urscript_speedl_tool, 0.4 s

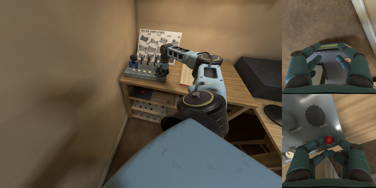R 172 511 627, 0 100 0, 80 -1 -60, 20, tips 18 -18 131, 19 18 131, -19 5 127, -19 -6 127. L -215 981 -310, 7 99 -7, -60 10 79, 40, tips 19 28 131, 19 -28 131, -19 -28 131, -19 27 131. Base. Head -47 50. Camera 1399, 0 77 64, 100 0 0

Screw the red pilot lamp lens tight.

speedl(in_tool([-0.001, -0.001, -0.002, -0.01, -0.01, 0.03]), a=5) # right
rq_move(243) # right
set_thumb([0.000, 0.000, 0.000]) # right
set_index([0.000, 0.000, 0.000]) # right
set_middle([0.000, 0.000, 0.000]) # right
set_ring([0.000, 0.000, 0.000]) # right
speedl(in_tool([0.000, 0.000, 0.000, 0.00, 0.00, 0.00]), a=5) # left
rq_move(164) # left
set_thumb([0.000, 0.000, 0.000]) # left
set_index([0.000, 0.000, 0.000]) # left
set_middle([0.000, 0.000, 0.000]) # left
set_ring([0.000, 0.000, 0.000]) # left
set_base([0.000, 0.000, 0.000])
set_head([0.00, 0.00])
